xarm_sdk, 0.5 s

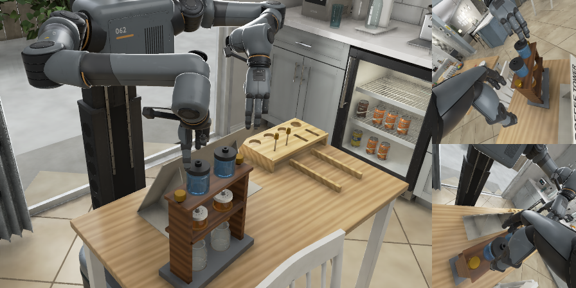R 571 -154 390, 0 0 -100, -68 74 0, 79, tips 17 -1 124, 28 94 125, 6 94 125, -13 40 67. L 522 101 390, 0 0 -100, -75 66 0, 73, tips 17 -2 123, 28 -91 124, 6 -91 124, -13 -40 66. Base. Camera 1259 -703 937, -64 58 -51, 66 75 3
right.set_servo_cartesian([571.1, -154.4, 390.4, -180.0, 0.1, -137.4])
right.set_gripper_position(697)
right.move_thumb(16.9, -1.1, 123.5)
right.move_index(27.9, 94.0, 124.5)
right.move_middle(5.6, 94.2, 124.9)
right.move_ring(-13.1, 40.4, 66.6)
left.set_servo_cartesian([521.8, 101.1, 389.8, 180.0, 0.3, -131.4])
left.set_gripper_position(644)
left.move_thumb(16.5, -2.0, 123.3)
left.move_index(27.6, -91.0, 124.4)
left.move_middle(5.6, -91.5, 124.3)
left.move_ring(-13.1, -40.4, 66.3)
base.move(0.0, 0.0, 0.0)

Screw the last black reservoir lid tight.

right.set_servo_cartesian([576.3, -140.4, 390.4, -180.2, 0.1, -129.1])
right.set_gripper_position(699)
right.move_thumb(17.0, -1.4, 123.6)
right.move_index(27.7, 94.3, 124.5)
right.move_middle(5.6, 94.4, 124.9)
right.move_ring(-13.3, 40.6, 65.9)
left.set_servo_cartesian([521.7, 100.8, 389.4, 180.0, 0.2, -131.4])
left.set_gripper_position(646)
left.move_thumb(16.4, -2.0, 123.3)
left.move_index(27.6, -91.4, 124.4)
left.move_middle(5.6, -92.0, 124.3)
left.move_ring(-13.2, -40.4, 66.4)
base.move(0.0, 0.1, 0.0)
